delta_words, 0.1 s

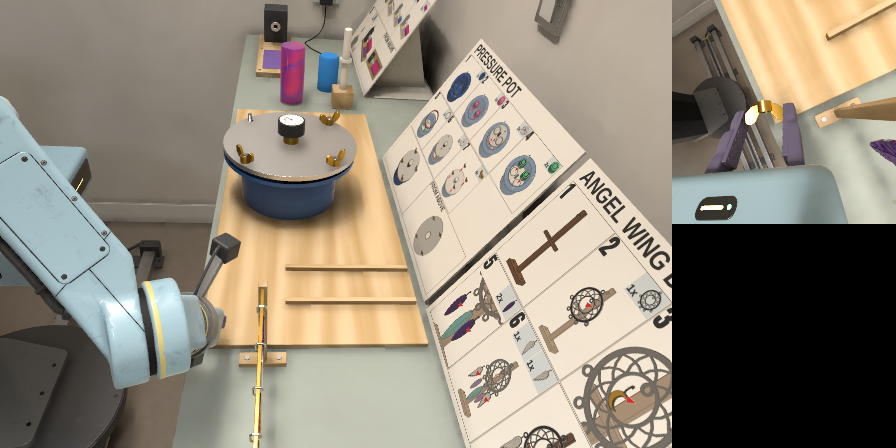R -110 496 437, 14 70 70, 98 0 -20, 40. Base. Camera 549, 5 60 79, 100 -8 0

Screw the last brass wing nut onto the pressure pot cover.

R left 1 up 3 away 4 tipnear 1 close 10 B500500500
